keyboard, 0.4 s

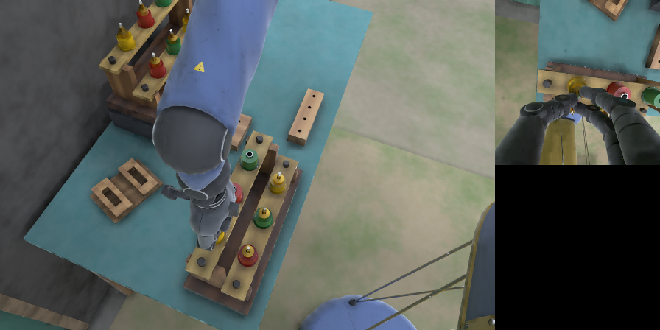R -51 709 267, 1 100 7, 30 -7 95, 0, tips 0 -10 177, 15 13 179, -15 4 175. Base. Camera 944, 2 86 50, 100 -2 0

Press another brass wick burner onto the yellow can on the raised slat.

> d1 f7
